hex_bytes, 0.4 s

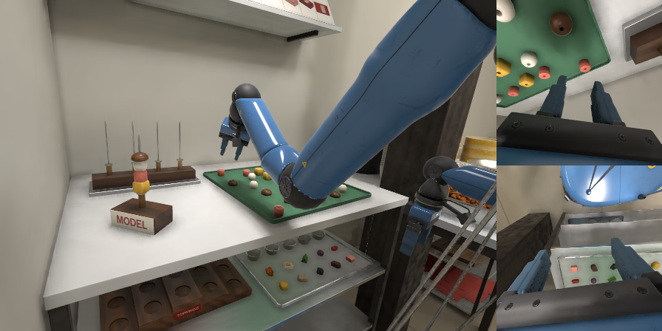R 497 372 637, -4 100 6, -78 0 -62, 94. L -49 183 836, -20 83 53, -96 -27 6, 40. Camera 1129, 2 26 97, 100 -6 0

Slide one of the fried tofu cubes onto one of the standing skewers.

8008008008008008000007917358099277B748293E
